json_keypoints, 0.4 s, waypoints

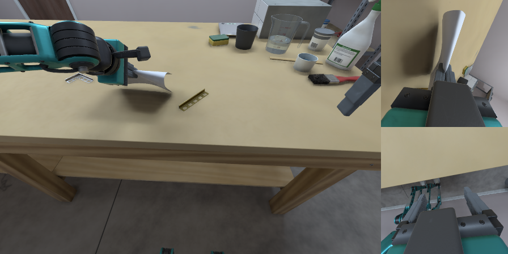R 371 -338 151, 0 0 -100, 0 -100 0, 94. L 550 204 106, 75 -4 -66, 66 -3 75, 6. Camera 118 4 358, 66 4 -75, 5 -100 0
{"right": {"points": [371.5, -338.0, 270.6, 371.4, -280.9, 150.6, 371.5, -394.9, 150.6]}, "left": {"points": [459.8, 208.9, 185.4, 558.6, 203.3, 116.3, 541.4, 204.0, 96.6]}}

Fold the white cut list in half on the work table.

{"right": {"points": [371.5, -338.0, 270.5, 371.5, -280.9, 150.5, 371.5, -394.9, 150.4]}, "left": {"points": [427.4, 211.2, 131.3, 525.7, 205.8, 61.6, 509.8, 206.5, 43.3]}}
